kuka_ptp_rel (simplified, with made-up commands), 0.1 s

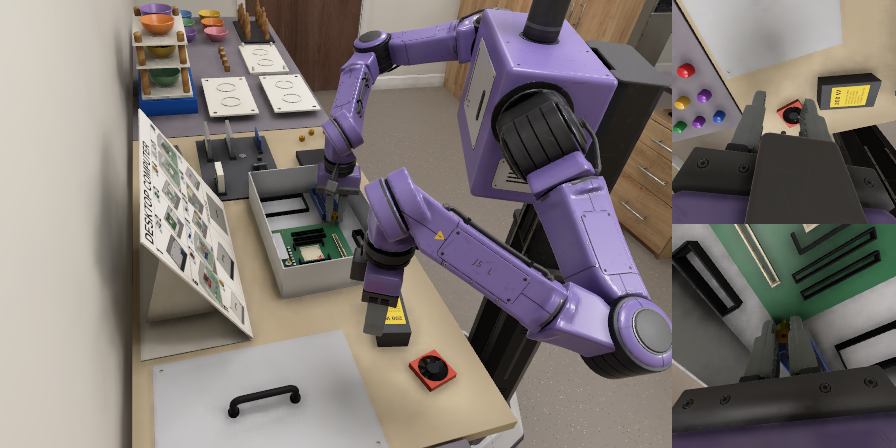R joints 72 18 83 104 -80 -98 -158, 379 20 43, 0 0 -100, 99 11 0, 16. L joints 138 130 51 140 -50 -146 71, 280 420 170, 0 0 -100, -7 -100 0, 40. Torso joints 785. Base. Camera 328 928 740, 4 -78 -62, -99 -11 8

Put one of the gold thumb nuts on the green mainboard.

R: PTP_REL {A1 -0.27, A2 -0.12, A3 -0.21, A4 -0.35, A5 -0.45, A6 0.39, A7 -0.27}
R: GRIP(0.0)
